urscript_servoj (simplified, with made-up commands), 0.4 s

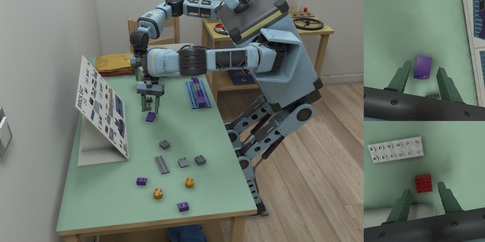R joints 128 29 -111 85 98 -73 -41, 575 -166 44, -1 0 -100, 100 9 -1, 49. L joints 131 20 -116 92 -93 81 139, 553 150 47, 11 29 -95, 93 -37 0, 48. Torso joints 345. Base. Camera 559 1457 893, -9 -81 -57, -99 12 -1
right: servoj([2.2302, 0.5026, -1.9381, 1.4833, 1.7086, -1.2694, -0.7216])
right: rq_move(142)
left: servoj([2.2908, 0.3555, -2.0258, 1.6027, -1.6246, 1.4098, 2.4275])
left: rq_move(143)
set_torso([0.345])
set_base([0.000, 0.000, 0.0000])

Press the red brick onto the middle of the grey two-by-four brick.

right: servoj([2.1857, 0.4933, -1.9483, 1.4736, 1.6710, -1.2278, -0.6254])
left: servoj([2.2433, 0.3446, -2.0431, 1.5796, -1.6594, 1.3802, 2.4445])
set_base([0.000, 0.000, 0.0001])
